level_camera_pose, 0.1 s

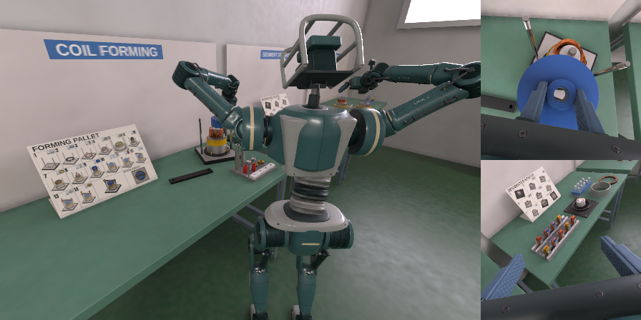R 571 155 1158, -2 47 88, 100 0 3, 110. L -98 309 1222, -28 87 41, 82 -1 58, 39. Base. Camera 599, 1 43 90, 100 -2 0
R643539539498547588600500503110 L475577555472587541582499558039 B500500500

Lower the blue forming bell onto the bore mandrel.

L474577559472586542582499558029
